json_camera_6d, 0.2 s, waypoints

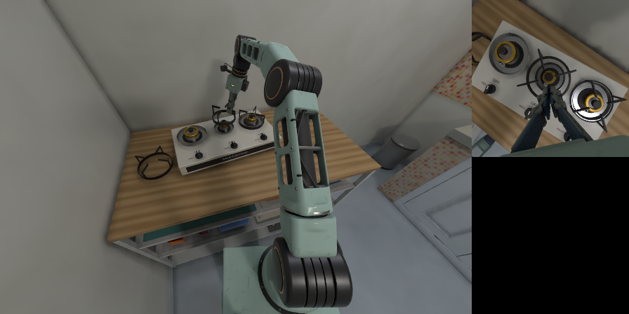R -29 -242 794, -23 56 80, 40 -69 60, 3. Camera 1513, 0 -66 -75
{"arm": {"position": [-0.029, -0.242, 0.794], "rotation": [-0.888, -0.455, 0.067, 0.400, -0.692, 0.602], "gripper": 0.003}}

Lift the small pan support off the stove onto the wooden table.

{"arm": {"position": [0.000, -0.235, 0.771], "rotation": [-0.861, -0.500, 0.096, 0.455, -0.670, 0.587], "gripper": 0.000}}
